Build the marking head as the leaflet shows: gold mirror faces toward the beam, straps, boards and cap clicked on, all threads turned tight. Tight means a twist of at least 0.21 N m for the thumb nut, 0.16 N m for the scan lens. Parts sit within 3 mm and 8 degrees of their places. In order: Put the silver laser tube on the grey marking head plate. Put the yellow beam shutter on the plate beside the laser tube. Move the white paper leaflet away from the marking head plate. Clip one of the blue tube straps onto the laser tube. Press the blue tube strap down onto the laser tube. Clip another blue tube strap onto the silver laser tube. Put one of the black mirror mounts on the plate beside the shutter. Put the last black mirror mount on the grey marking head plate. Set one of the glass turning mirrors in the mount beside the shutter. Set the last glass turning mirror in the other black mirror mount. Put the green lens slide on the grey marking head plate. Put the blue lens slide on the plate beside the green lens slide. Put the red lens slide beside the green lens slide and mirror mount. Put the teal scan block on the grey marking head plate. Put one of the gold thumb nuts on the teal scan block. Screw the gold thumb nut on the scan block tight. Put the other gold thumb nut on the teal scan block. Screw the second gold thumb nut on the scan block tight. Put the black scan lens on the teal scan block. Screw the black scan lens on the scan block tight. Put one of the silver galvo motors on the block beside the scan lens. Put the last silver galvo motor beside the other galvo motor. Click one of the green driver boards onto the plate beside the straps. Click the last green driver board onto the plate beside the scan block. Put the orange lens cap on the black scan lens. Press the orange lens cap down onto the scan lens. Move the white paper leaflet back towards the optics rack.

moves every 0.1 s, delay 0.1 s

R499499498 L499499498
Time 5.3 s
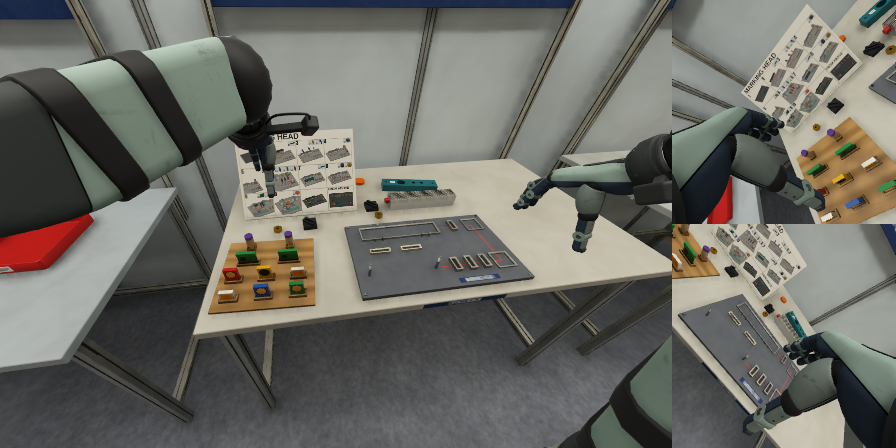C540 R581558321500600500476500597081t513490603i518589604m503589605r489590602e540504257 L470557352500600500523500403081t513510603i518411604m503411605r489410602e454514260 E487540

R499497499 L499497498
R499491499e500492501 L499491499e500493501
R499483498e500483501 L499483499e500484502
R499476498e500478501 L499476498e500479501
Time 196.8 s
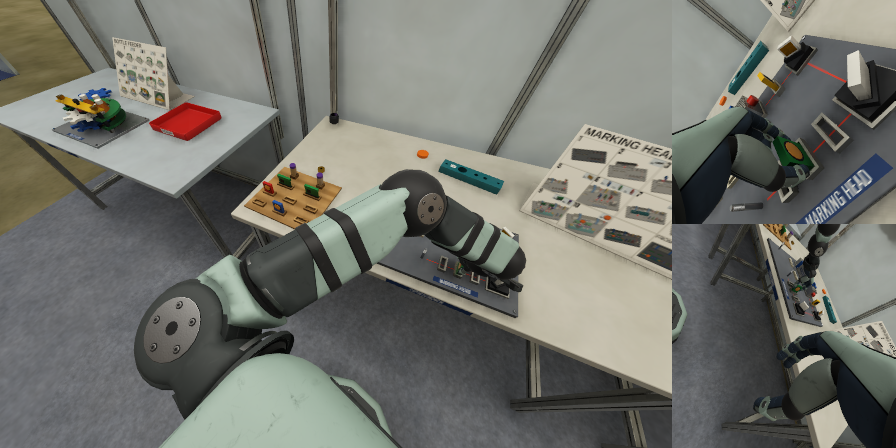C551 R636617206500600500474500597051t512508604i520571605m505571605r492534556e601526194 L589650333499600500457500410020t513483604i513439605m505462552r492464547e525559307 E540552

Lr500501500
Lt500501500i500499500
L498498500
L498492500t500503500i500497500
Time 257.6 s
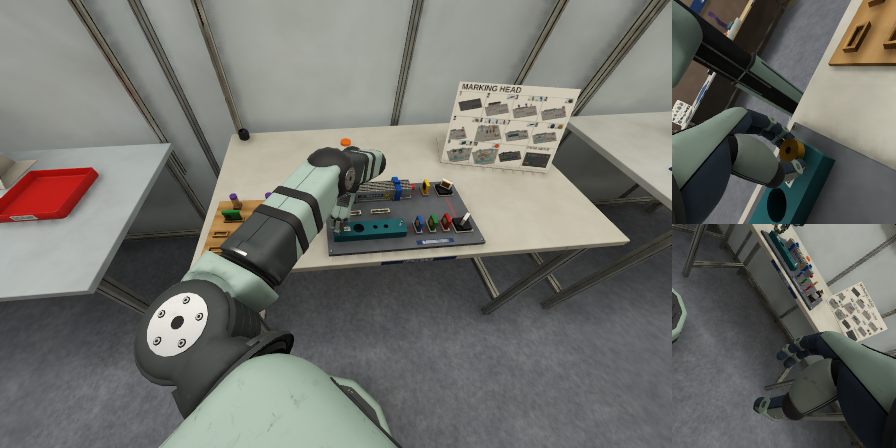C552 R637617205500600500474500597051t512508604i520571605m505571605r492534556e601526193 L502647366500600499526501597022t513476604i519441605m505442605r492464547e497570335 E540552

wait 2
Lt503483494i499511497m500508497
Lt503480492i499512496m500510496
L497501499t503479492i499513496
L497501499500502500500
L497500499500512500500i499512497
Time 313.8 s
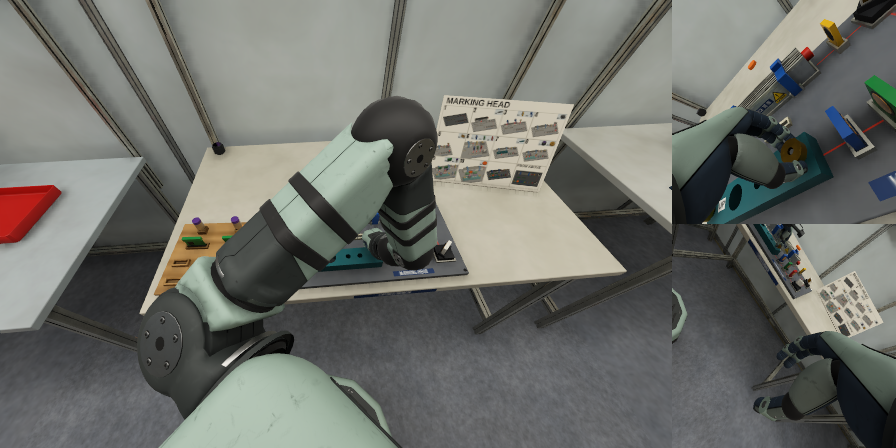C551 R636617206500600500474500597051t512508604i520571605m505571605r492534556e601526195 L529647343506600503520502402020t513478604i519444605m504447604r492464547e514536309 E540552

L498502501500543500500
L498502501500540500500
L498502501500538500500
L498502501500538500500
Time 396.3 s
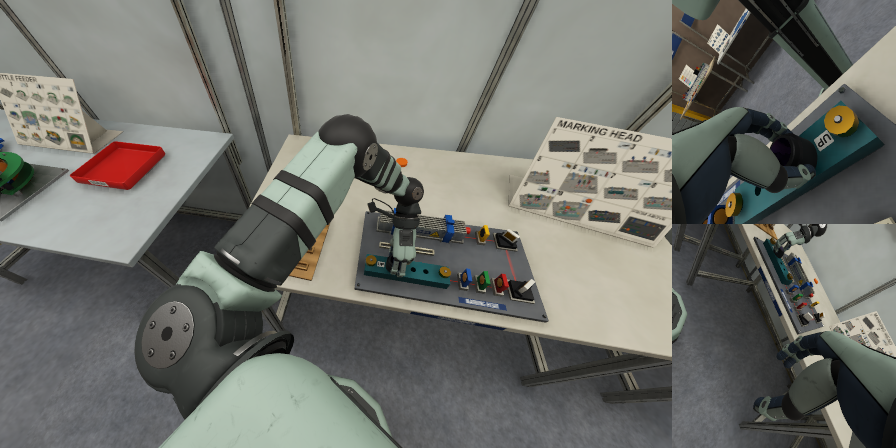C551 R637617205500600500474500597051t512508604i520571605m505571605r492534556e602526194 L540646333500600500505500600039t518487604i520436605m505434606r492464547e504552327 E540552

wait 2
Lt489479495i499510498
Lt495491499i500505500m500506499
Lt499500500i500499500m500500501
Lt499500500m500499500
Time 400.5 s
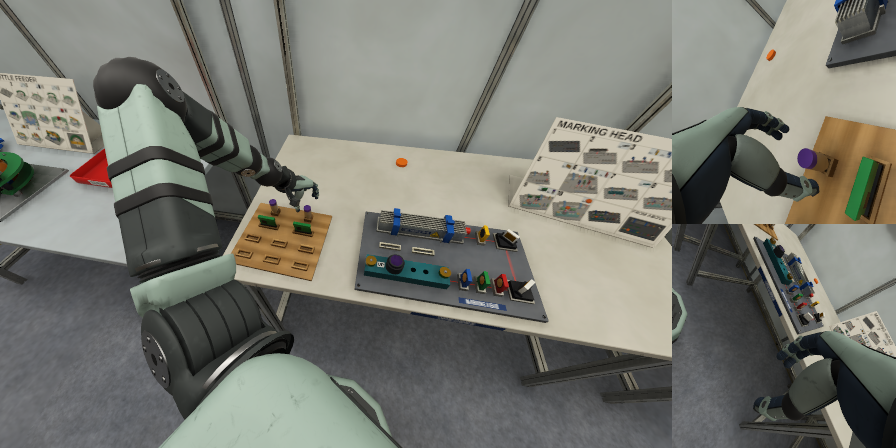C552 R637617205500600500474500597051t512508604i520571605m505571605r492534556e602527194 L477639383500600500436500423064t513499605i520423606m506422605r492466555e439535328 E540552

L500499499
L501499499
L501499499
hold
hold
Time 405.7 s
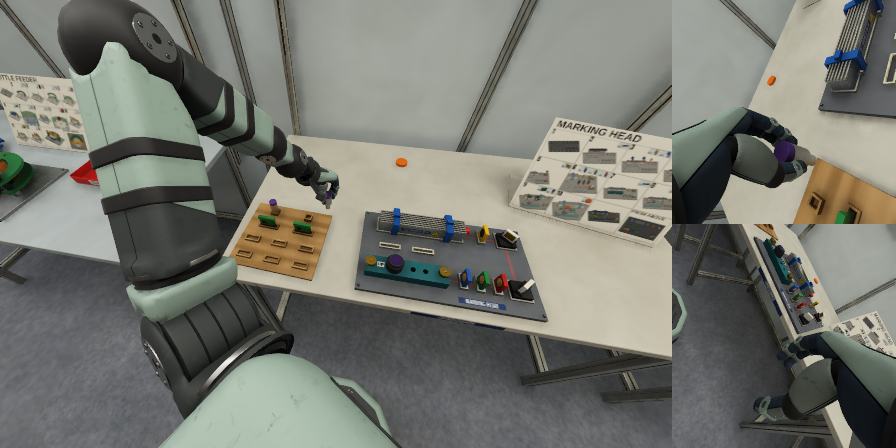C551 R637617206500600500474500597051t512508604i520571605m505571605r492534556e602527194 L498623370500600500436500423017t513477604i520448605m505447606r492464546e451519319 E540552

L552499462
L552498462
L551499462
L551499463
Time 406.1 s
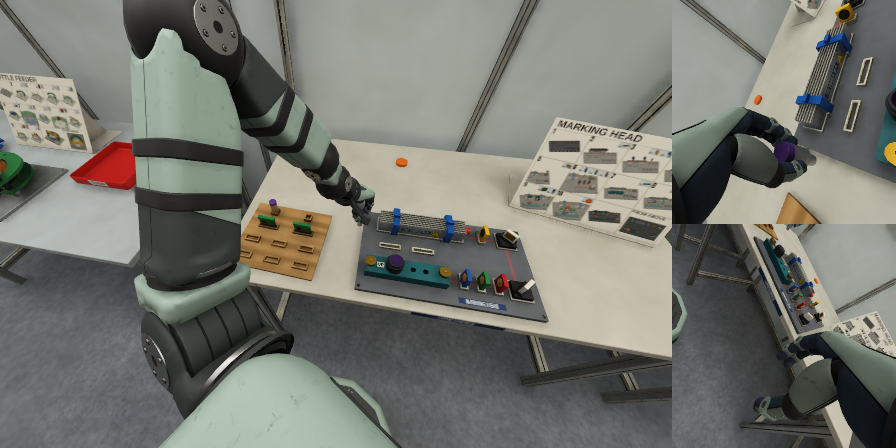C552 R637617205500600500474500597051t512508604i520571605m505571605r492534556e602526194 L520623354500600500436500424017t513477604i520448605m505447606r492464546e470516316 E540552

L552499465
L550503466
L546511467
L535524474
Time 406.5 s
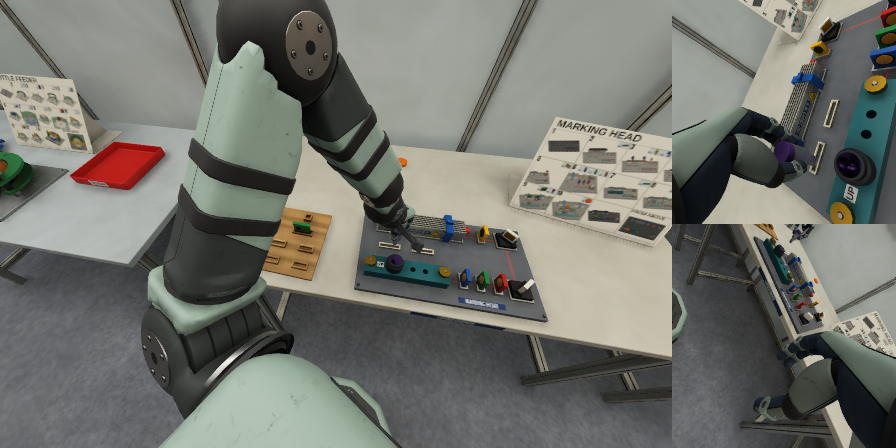C551 R637617205500600500474500597051t512508604i520571605m505571605r492534556e602526194 L542623339500600500436500424017t513477604i520448605m505447606r492464546e491515306 E540552

L523533482501500500500
L511531490
L503522495
L498511498500500499500
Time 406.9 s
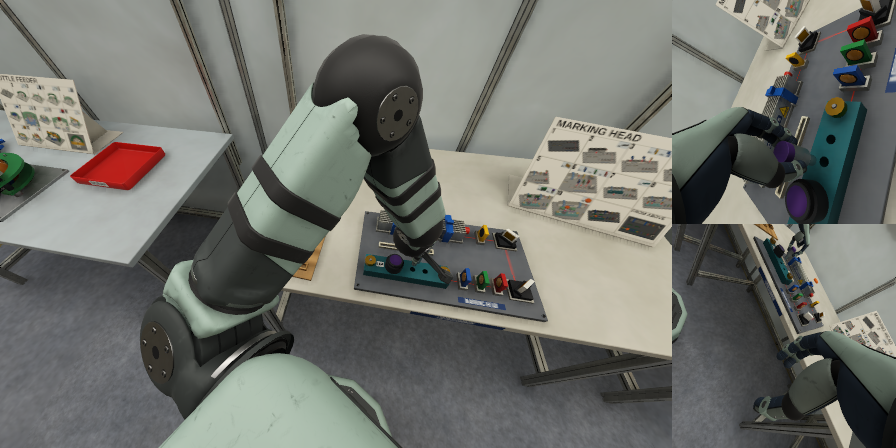C551 R636617206500600500474500597051t512508604i520571605m505571605r492534556e601526194 L554635331499600501436500424017t513477604i520448605m505447606r492464546e507525303 E540552

hold
L498499500
hold
hold
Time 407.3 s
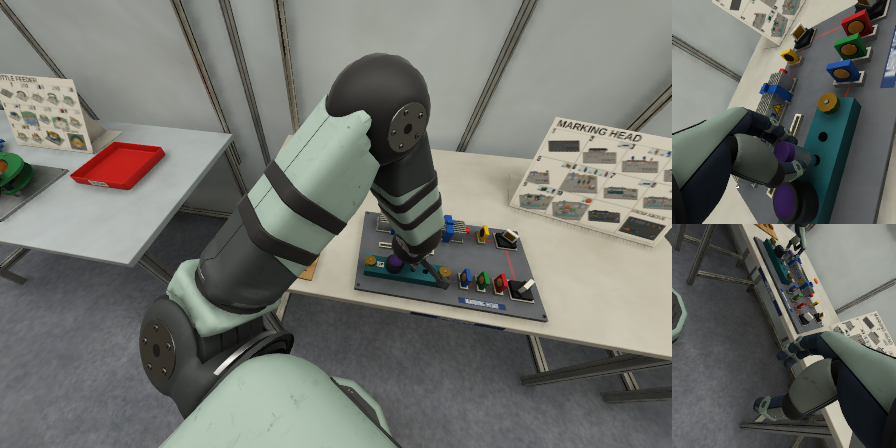C551 R636617205500600500474500597051t512508604i520571605m505571605r492534556e601526194 L554638330500600501436501424017t513477604i520448605m505447606r492464546e509527304 E540552

hold
L498499501
L498499501
L498499501
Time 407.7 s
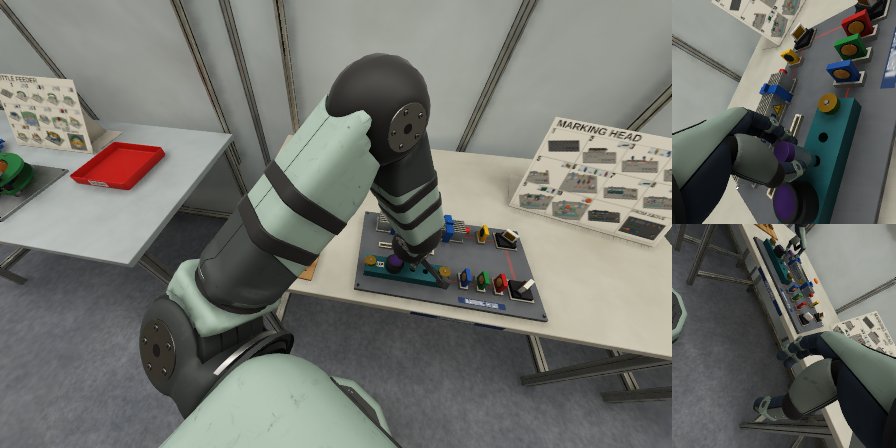C551 R636617206500600500474500597051t512508604i520571605m505571605r492534556e601526194 L554638330500600501436501424017t513477604i520448605m505447606r492464546e509527304 E540552

hold
hold
hold
L500500499
L500501499501500500500
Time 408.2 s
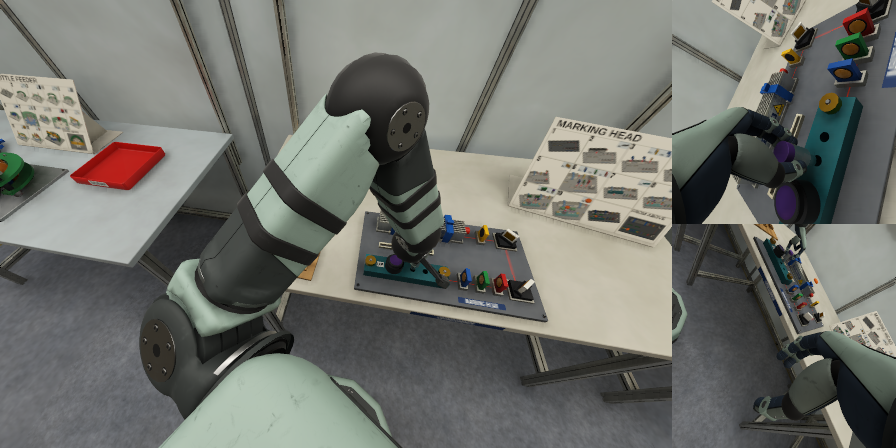C551 R636617206500600500474500597051t512508604i520571605m505571605r492534556e601526194 L554638331500600501436501424017t513477604i520448605m505447606r492464546e509527304 E540552

L499504499
L498506500
L498509501
L499511501
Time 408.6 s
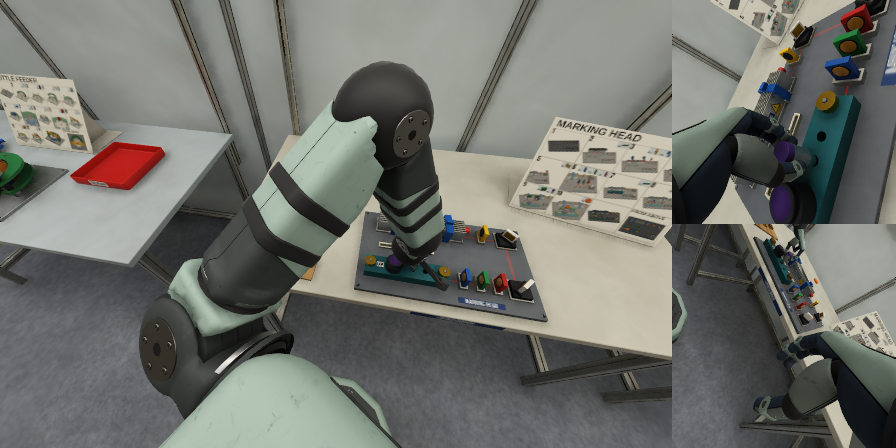C551 R636617206500600500474500597051t512508604i520571605m505571605r492534556e601526194 L554640331500600502436501424017t513477604i520448605m505447606r492464546e510528304 E540552

L499513500
L499512500
L498508500
hold
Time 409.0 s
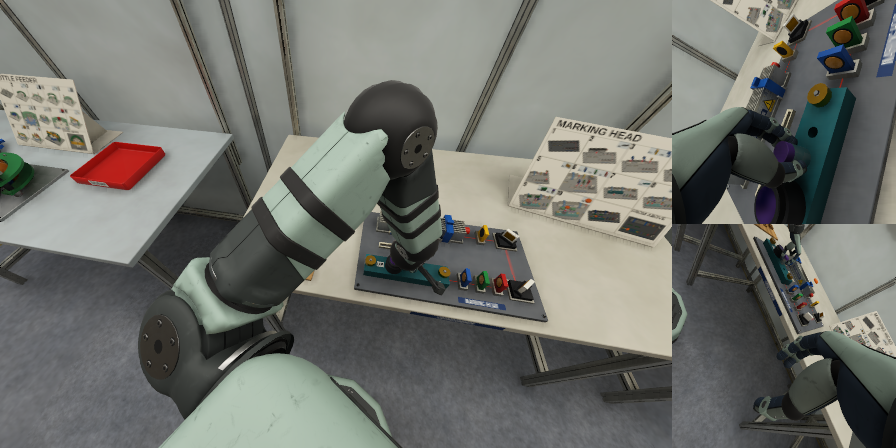C551 R636617206500600500474500597051t512508604i520571605m505571605r492534556e601526194 L554646331500600502435501424017t513477605i520448605m505447606r492464546e513533306 E540552

hold
hold
L498500500500499500500t500491498i499505499m500505498
Lt500497499i500502499m500502499
L499499500t500501500i500499500m500499500
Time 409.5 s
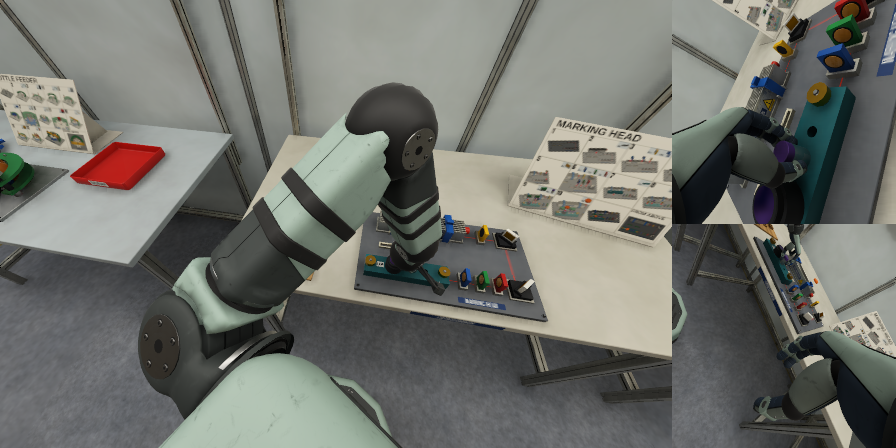C551 R636617206500600500474500597051t512508604i520571605m505571605r492534556e601526194 L554646331500600502436501423018t513478605i520448606m505447605r492464546e513533306 E540552

hold
Li500499500m500499500
L499498500t500501500i500499500m500499500
L499491500t500503500i500497500m500497500
L498482500t500506500i500492500m500492500r500501503
L491472504500498500500t500508500i500490500m500490500r500501504
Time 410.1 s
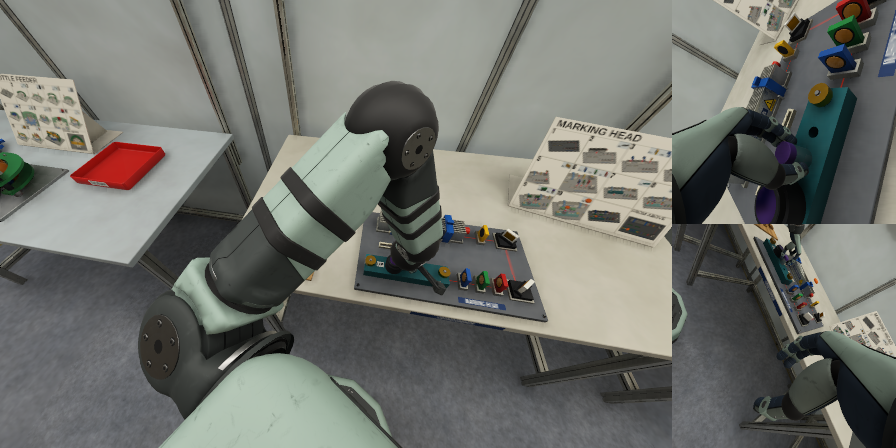C551 R636617206500600500474500597051t512508604i520571605m505571605r492534556e601526194 L554645331500600502436501423023t513481605i520445605m505445606r492464546e513532305 E540552

L482467510500495500500t500505500r500500505
L470474516500490500500t500501500r500501505
L461486521500487500500r500501504
L457495524500485500500r500501503
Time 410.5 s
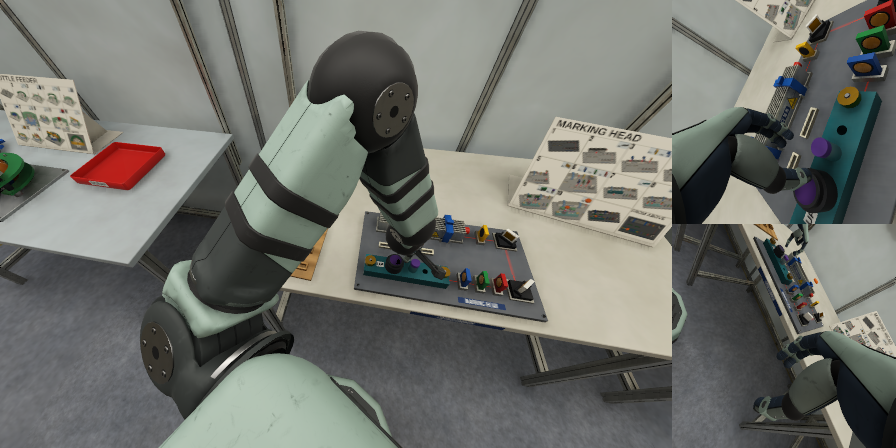C551 R636617206500600500474500597051t512508604i520571605m505571605r492534556e601526194 L548633335500600502442501418039t513487605i520436605m505435606r492465552e504522304 E540552

L455499525499484500500
L451500527499483500500r500500501
L446500528500481500500r500500501
L443501530500480500500
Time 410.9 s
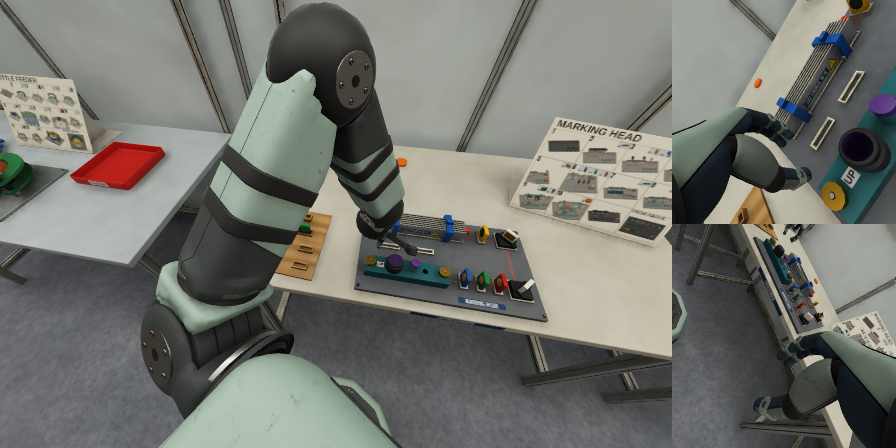C551 R637617206500600500474500597051t512508604i520571605m505571605r492534556e601526194 L529632345499600501463501407038t513486605i520435605m505435606r492466555e495520309 E540552

L442501531500480500500
L442501531500481500500
L442501530500480500500
L443501532500480500500
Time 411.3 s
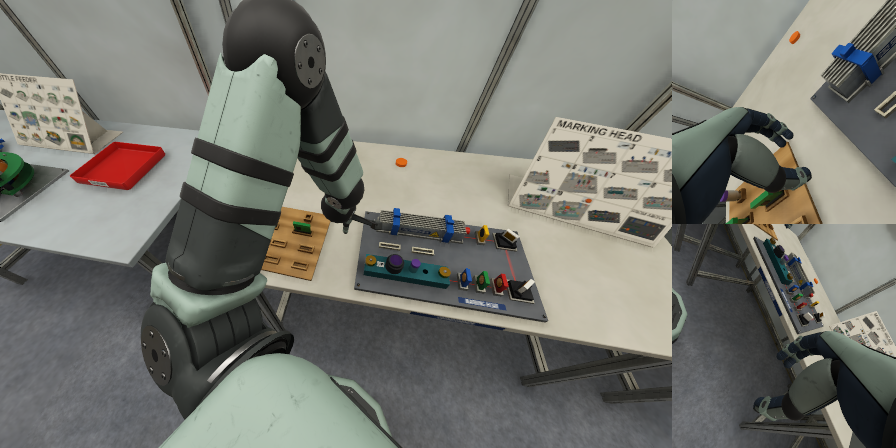C551 R637617205500600500474500597051t512508604i520571605m505571605r492534556e602526194 L505632358500600500491500400038t513486605i520435605m505435606r492466555e484520316 E540552

L443500534500480500500
L444499534500481500500
L444499531500481500500
L448500527500482500500e476508511
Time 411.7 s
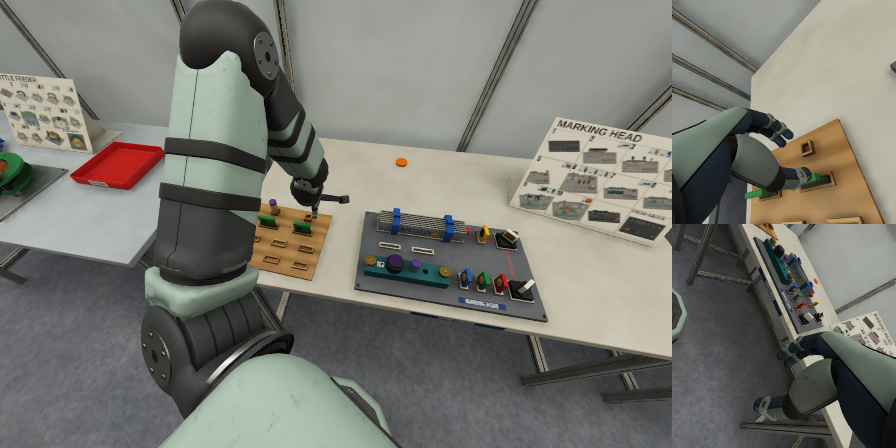C552 R637617205500600500474500597051t512508604i520571605m505571605r492534556e602526194 L481633372500600500520500402038t513486605i520435605m505435606r492466555e472521322 E540552

L453500523500484500500e479509510
L457500520500486500500e483509508
L461500518501487500500e487509507
L464503519501487500500e489512510
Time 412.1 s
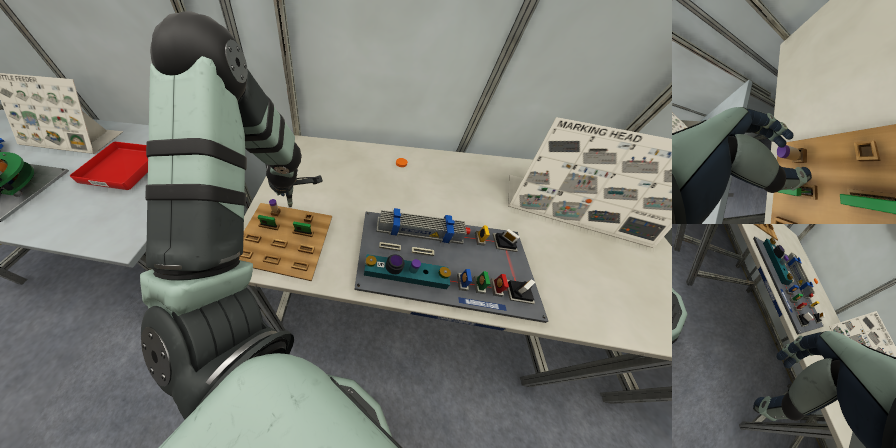C552 R637617205500600500474500597051t512508604i520571605m505571605r492534556e602527193 L461633383500600499543499410038t513486605i520435605m505435606r492466556e463525325 E540552

L466507519500488500500
L478512514500492500500
L490515506
L497510501
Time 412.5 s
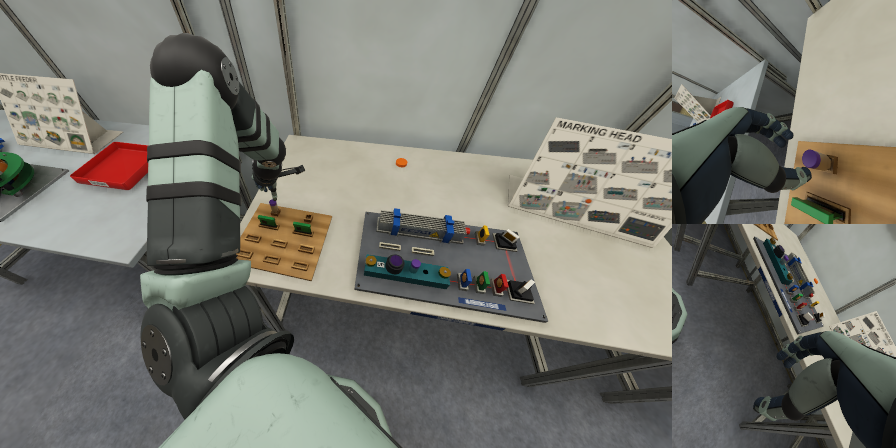C552 R637617205500600500474500597051t512508604i520571605m505571605r492534556e602527193 L448636390500600500557499418038t513486605i520435605m505435606r492466556e459530330 E540552

hold
hold
hold
hold
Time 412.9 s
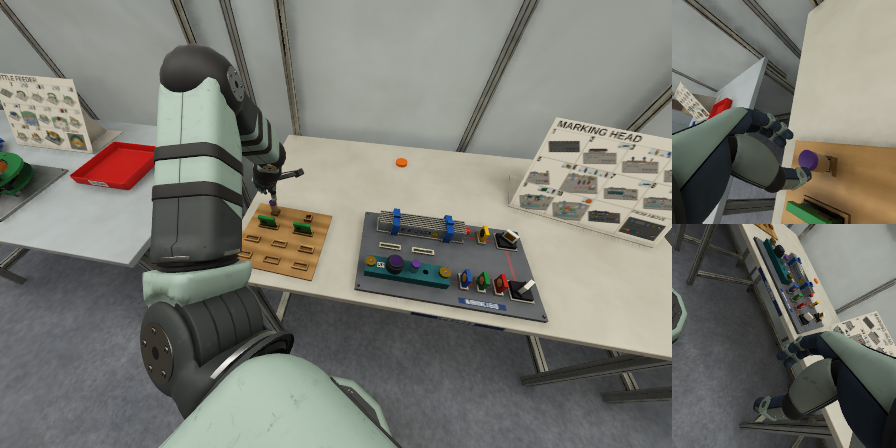C552 R637617205500600500474500597051t512508604i520571605m505571605r492534556e602527193 L447639391500600500557500418038t513486605i520435605m505435606r492466556e458533331 E540552

hold
L500500499
hold
L500500499
L500500499500499500500
hold
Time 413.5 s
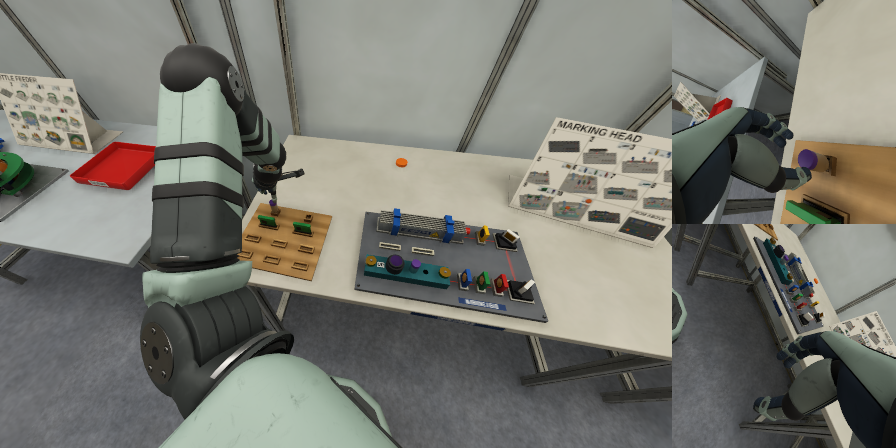C552 R637617205500600500474500597051t512508604i520571605m505571605r492534556e602527193 L448639390500600500557500418038t513486605i520435605m505435606r492466556e459533331 E540552

L499499499500500500500
L499505499
L499516498
L499524498
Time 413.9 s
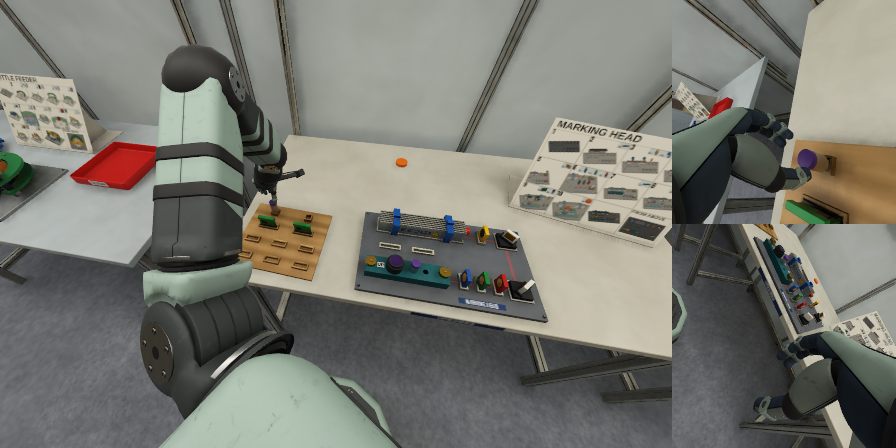C552 R637617205500600500474500597051t512508604i520571605m505571605r492534556e602527194 L448640390500600500558500418038t513486605i520435605m505435606r492466556e459533331 E540552

L498524498
L498516499
L498507499
hold
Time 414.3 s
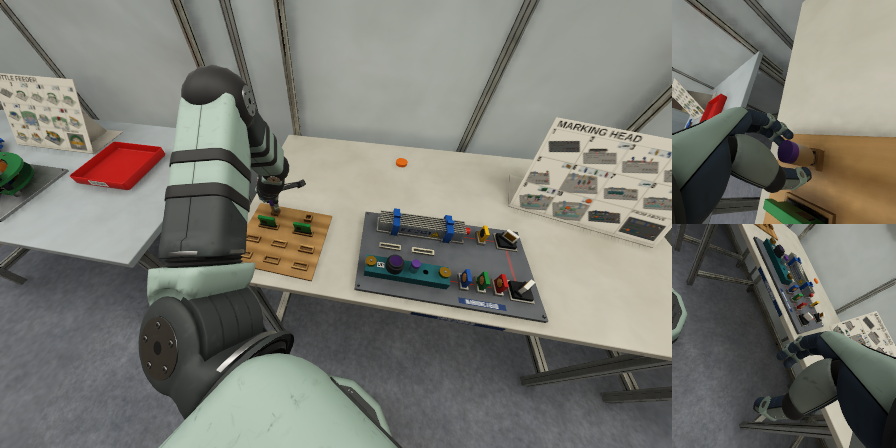C552 R637617205500600500474500597051t512508604i520571605m505571605r492534556e602527193 L448649390500600500558500418038t513486605i520435605m505435606r492466556e460540335 E540552

hold
hold
L500500500t500496500i500504500m500504500
L501500500t500495500i500505500m500506500
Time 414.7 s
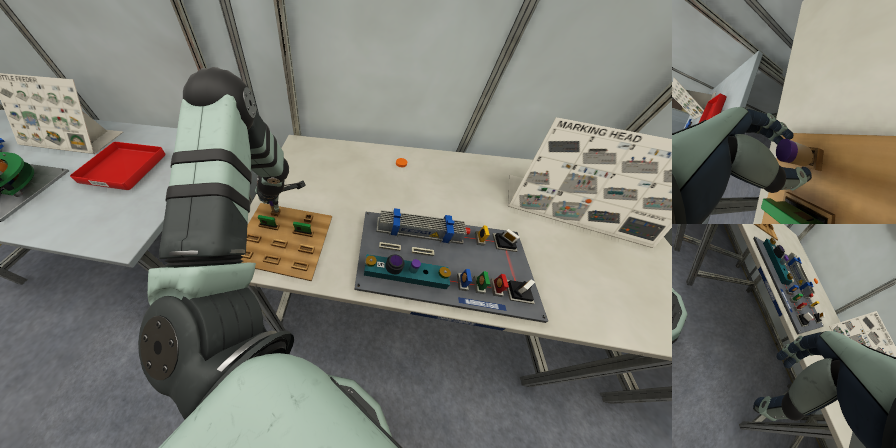C552 R637617205500600500474500597051t512508604i520571605m505571605r492534556e602527194 L447649390500600500558500418038t513486605i520435605m505435606r492466556e460540335 E540552

L501500500t500495500i500506500m500506500
L501500499t500495500i500506500m500506500
L500500499t499495500i500506500m500506500
Lt499495500i500506500m500506500
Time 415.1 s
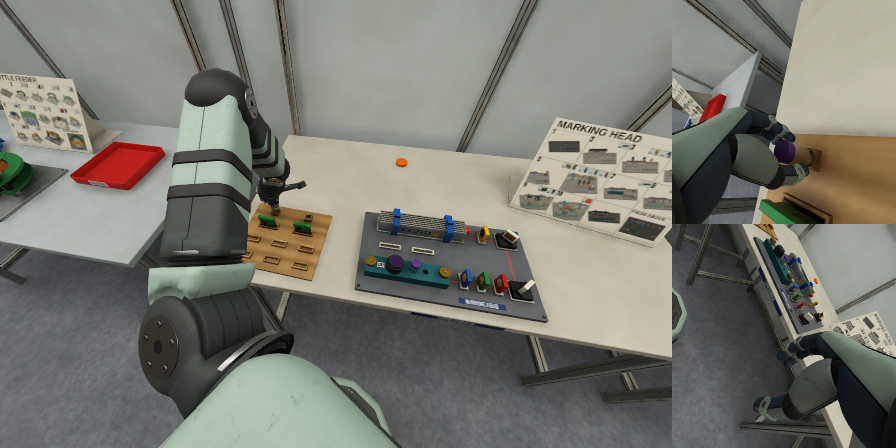C552 R637617205500600500474500597051t512508604i520571605m505571605r492534556e602527193 L448649390500600500558500418026t513480605i520442606m505442606r492466556e460540335 E540552

Lt500495500i500506500m500506500
Lt500499499i500502499m500502499
Lt501494498i499502499m500503498r500500499
Lt501489497i499504499m500504498r500500498
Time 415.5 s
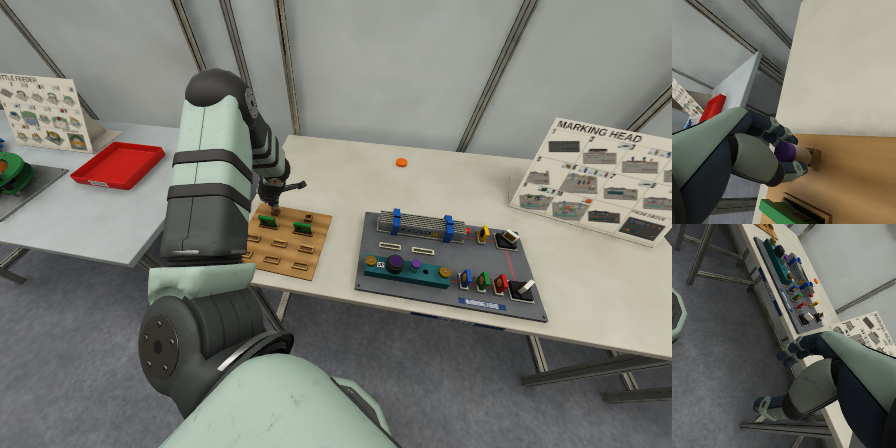C552 R637617205500600500474500597051t512508604i520571605m505571605r492534556e602527194 L448649390500600500558500418019t512479605i521447606m505446606r492466556e460540336 E540552

Lt501486497i499505499m500505498r500500497
Lt501488497i499506498
Lm500506498r500500498
Lr500500498
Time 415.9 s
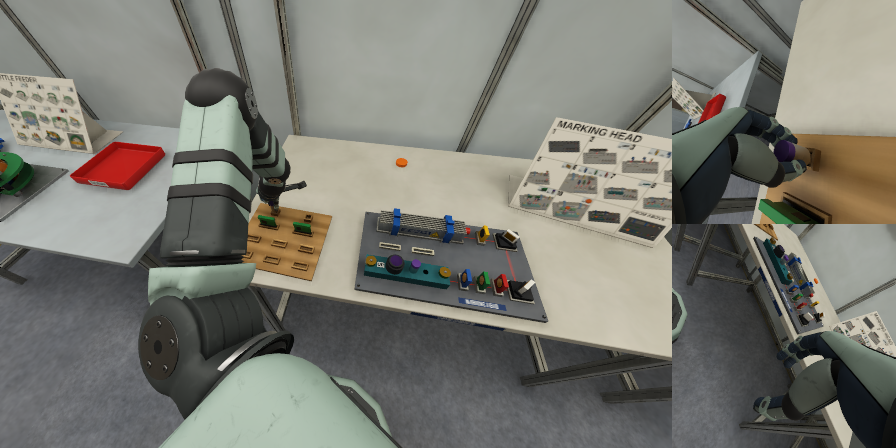C552 R637617205500600500474500597051t512508604i520571605m505571605r492534556e602527193 L448650390500600500558500418018t513476604i520447606m505446605r492466553e460540335 E540552

Lr500500498
L499498499
L499492499r500500498
L499485499
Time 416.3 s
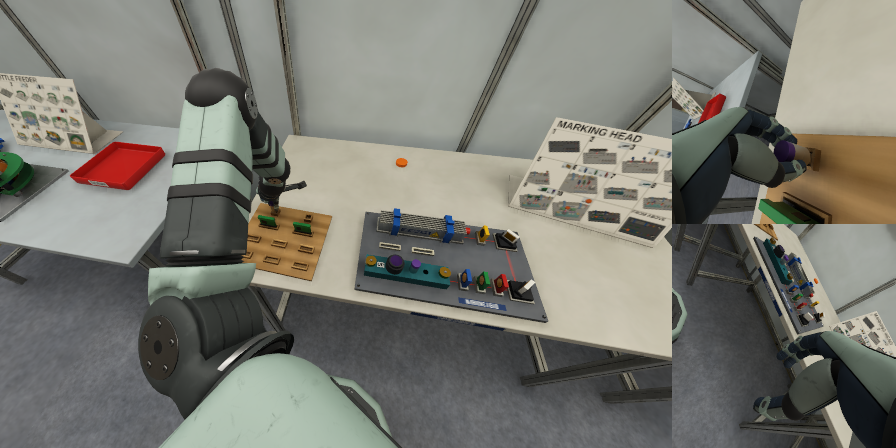C552 R637617205500600500474500597051t512508604i520571605m505571605r492534556e602527193 L448649390500600500558500418018t513477604i520447605m505446606r492466551e460540335 E540552

L500481498
L500481498r500499498
L500487499
hold
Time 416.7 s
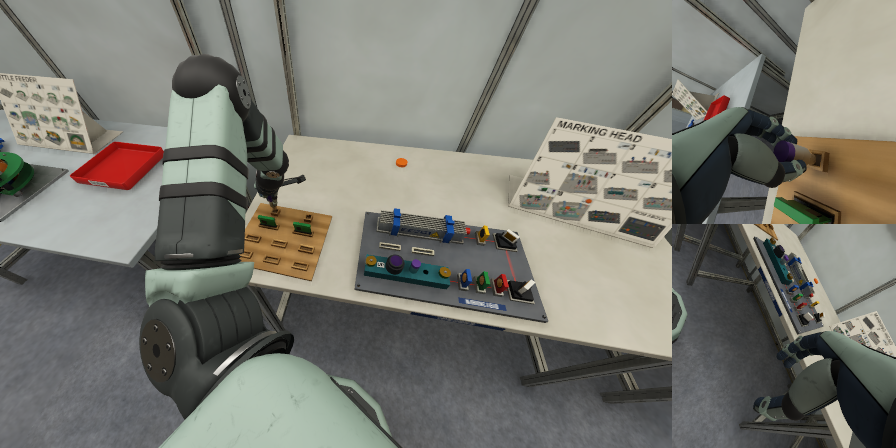C552 R637617205500600500474500597051t512508604i520571605m505571605r492534556e602527193 L448643390500600500558500418018t513477604i520447605m505446606r492466549e459535333 E540552

hold
Lr500499499
L499497499
L499486499
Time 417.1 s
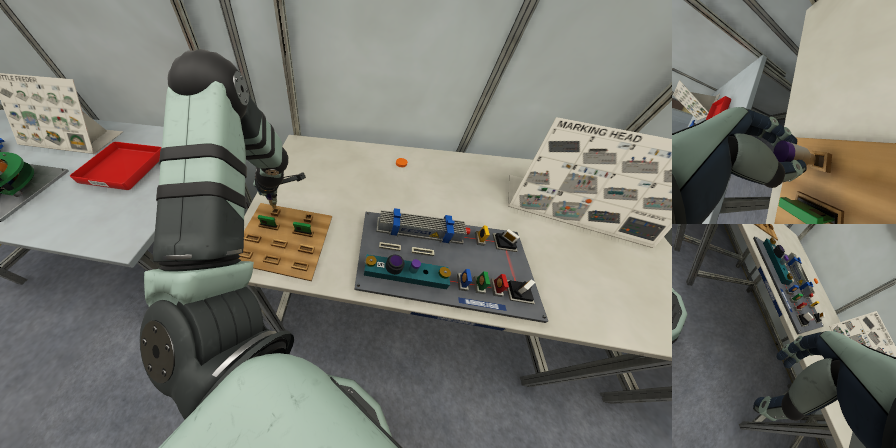C552 R637617205500600500474500597051t512508604i520571605m505571605r492534556e602527193 L448642390500600500558500418018t513477604i520447605m505446606r492465547e459534332 E540552

L502473497500501500500
L512458492500504500500
L524450485500507500500
L536457477500511500500
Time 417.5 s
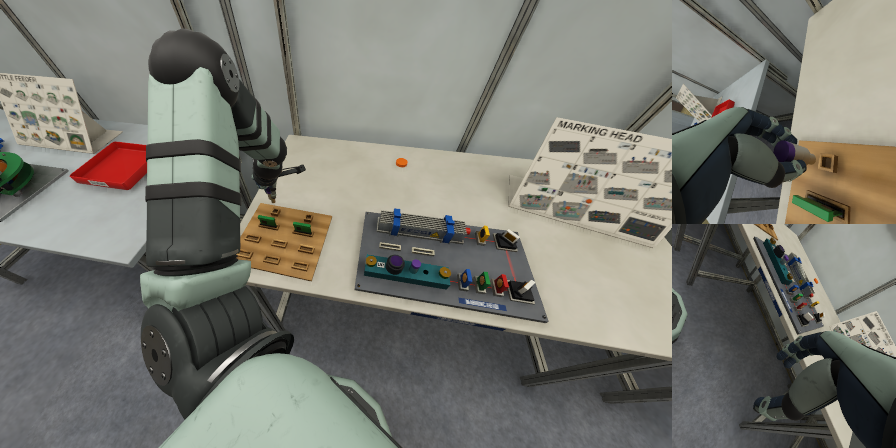C552 R637617205500600500474500597051t512508604i520571605m505571605r492534556e602527193 L450632388500600500556500417018t513477604i520447605m505446606r492464547e459526326 E540552

L545470471500515500500
L550485470500517500500
L553494472499518500500
L554500472499518500500
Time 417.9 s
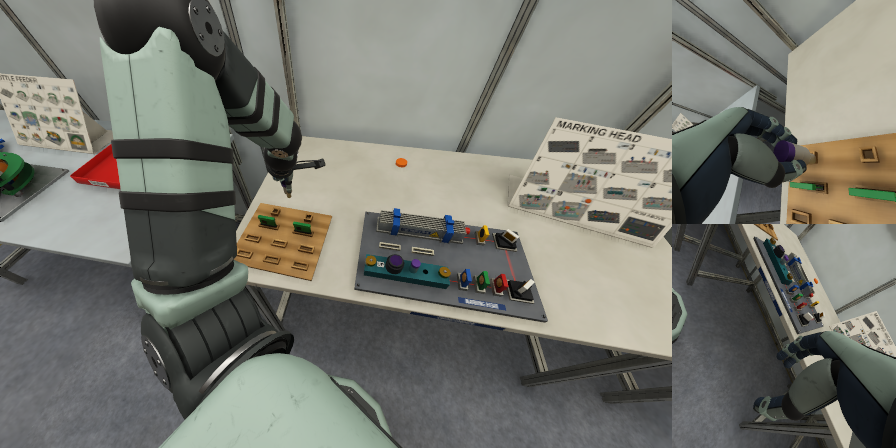C551 R637617206500600500474500597051t512508604i520571605m505571605r492534556e602527194 L468618378500600500538500407018t513477604i520447605m505446606r492464547e464514315 E540552

L553502471500519500500
L554502470499519500500e521498490
L554501471499518500500
L554500472500518499500
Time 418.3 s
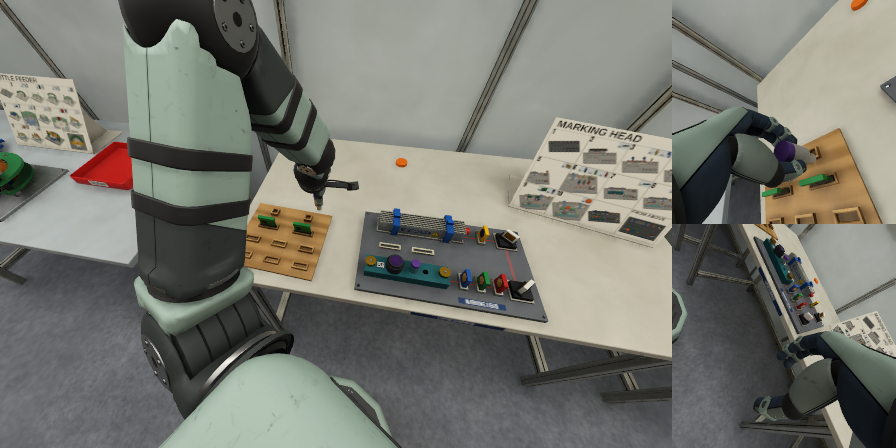C552 R637617205500600500474500597051t512508604i520571605m505571605r492534556e602527194 L492618366499600500511500401018t513477604i520447605m505446606r492464547e474511309 E540552

L554500472500519499500
L555500472499519500500
L555500472499518500500
L555499471500518499500
